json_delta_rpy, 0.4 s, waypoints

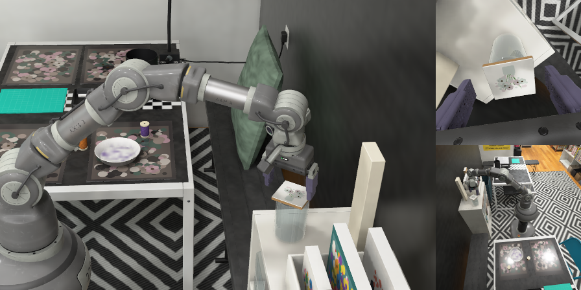R 648 -78 342, 12 17 -98, -82 57 0, 94. Camera 347 -1318 1257, 9 84 -54, 100 -9 3

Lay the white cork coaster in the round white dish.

{"arm": {"position": {"x": 12.2, "y": 19.9, "z": -36.0}, "rotation": {"roll": 0.5, "pitch": 0.0, "yaw": 0.5}}}
